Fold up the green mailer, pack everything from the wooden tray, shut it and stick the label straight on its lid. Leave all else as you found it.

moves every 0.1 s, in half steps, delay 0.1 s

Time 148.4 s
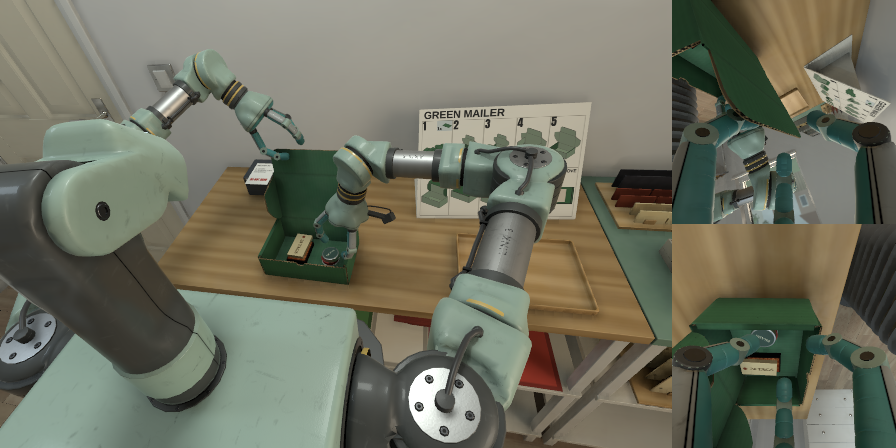C543 R485649391476597506434488426057t500463646i531518646m469519646e560586353 L463606431567572485522500598052t500534647i529483647m470483647e384582384

R500534500 L526522484t500490497i489506496m511506496
R504528499500500500500 L509504492t500495500i496503500m505503500
R503524497 Li498501501
Ri502498502 Lt500498502i499500502m501500502
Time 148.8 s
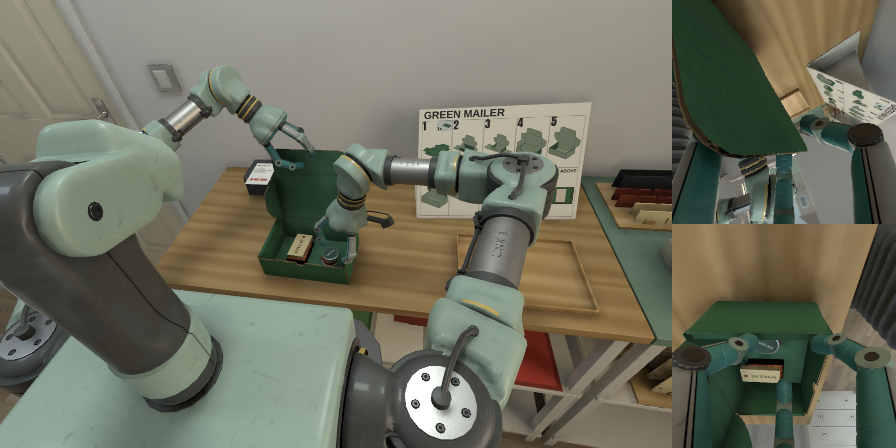C543 R485654392476597506434489426059t500463646i531521645m467519646e559588353 L469611428568572485522500598034t500526645i521488645m479488645e385587385

Rt500498501i503498502 L500502503t500496501i497502501m503502501
Rt500498502i504497503 Lt500495500i496502500m504502500
Lt500494500i496503500m505503500
Rt500497502i505496503 Lt500494500i495503500m505503500
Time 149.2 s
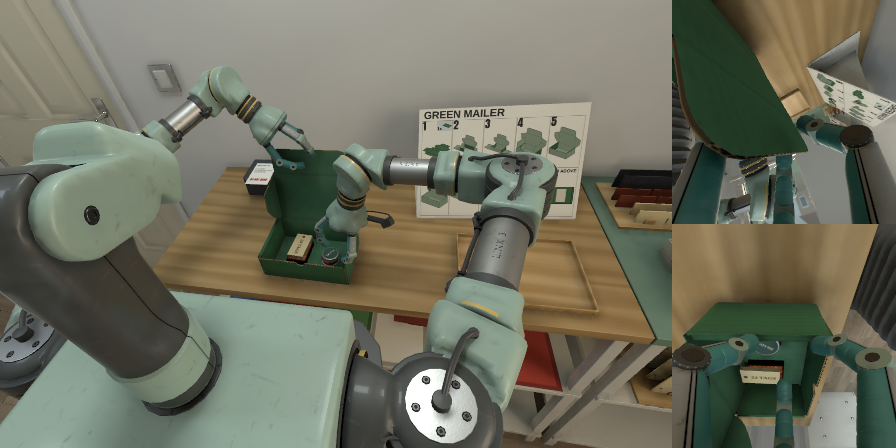C543 R485654392477597506434489426059t500463646i531521645m467519646e559588353 L468611428568572485521500598030t500523647i520488647m480489647e385587385

Lt500494500i495503500m505503500
Rt500496502i506496503 Lt500494500i495503500m505503500
Ri506495503 Lt500494500i495503500m505503500
Rt500496501i507495503 Lt500494500i495503500m505503500
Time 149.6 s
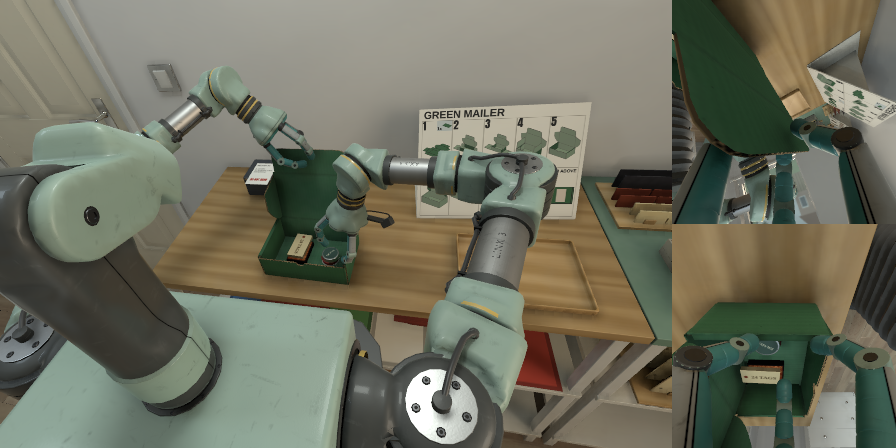C543 R485653392477597506433489426059t500463646i531521646m467519646e559588353 L468611428568572485521500598017t500515647i515491647m486492647e385587385

Rt500495501 Lt500494499i494504499m505503499
Lt500494499i494504499m505503499
Ri508495503 Lt500499500i494504499m505503500
Lt500500499i494504499m500501500
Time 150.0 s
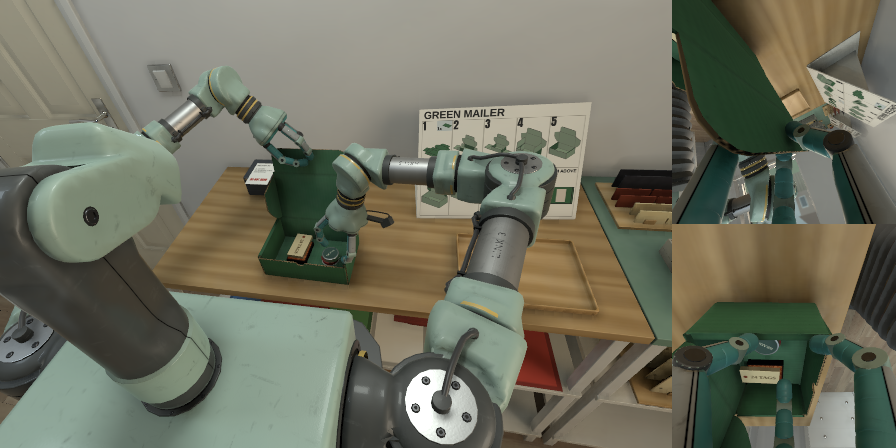C543 R485653392477597506433489426059t500462647i531520646m467519646e559588354 L468611428568572485521500598006t500510647i510493648m491494647e385587385

Ri509495503 Lt500497499i497503498m502501499
Rt500496501 Lt500489495i491507494m509506494
Ri510496502 Lt500483491i485511488m517510488
Lt500480488i480514484m521513484
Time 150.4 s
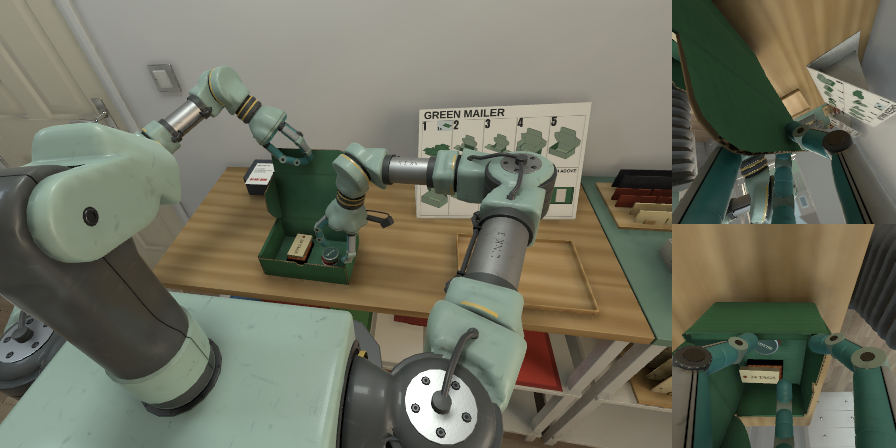C543 R485653391477597505433488426059t500462647i531519647m467519646e559588354 L468611428568572485521500598001t500509647i506494647m494495646e385587385

Ri511496502 L500500497504500499500i481514485m519513485
L499502490526502493500i483514486m518513486
Ri512496502 L497506481550506484500t500482489i481514485m519512485
L495510477566508477500
L495516477572508475500
